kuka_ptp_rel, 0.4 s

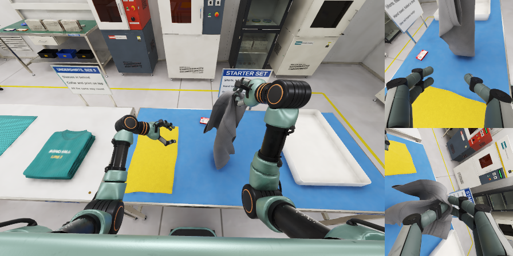R joints 25 -5 126 9 -97 17, 599 -167 540, 78 24 -57, 62 -30 72, 0, tips 0 -10 143, 12 6 144, -12 6 144. L joints 15 6 92 48 -84 14, 565 114 294, 30 -67 -68, -95 -24 -19, 58, tips 0 38 145, 12 -37 146, -12 -37 146. Torso joints 943. Base. Head 1 51. Camera 130 2 898, 62 1 -78, 2 -100 0

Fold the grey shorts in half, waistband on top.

R: PTP_REL {A1 0.71, A2 -1.02, A3 -1.34, A4 2.17, A5 0.50, A6 3.49}
L: PTP_REL {A1 -4.71, A2 3.03, A3 3.64, A4 11.93, A5 6.10, A6 3.91}
L: GRIP(63.4)
L: SET_thumb({thumb_x 0.0, thumb_y 2.0, thumb_z 0.0})
L: SET_index({index_x 0.0, index_y -1.0, index_z 0.0})
L: SET_middle({middle_x 0.0, middle_y -1.2, middle_z 0.0})
